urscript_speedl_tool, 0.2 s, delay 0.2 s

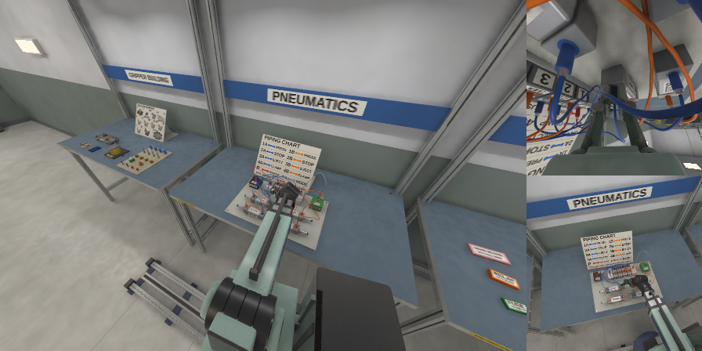R 45 785 689, -37 82 44, -77 0 -64, 10. Base. Camera 851, 0 65 76, 100 0 0

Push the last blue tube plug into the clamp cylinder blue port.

speedl(in_tool([0.000, 0.000, 0.000, 0.00, 0.00, 0.00]), a=5)
rq_move(179)
set_base([0.000, 0.000, 0.00])
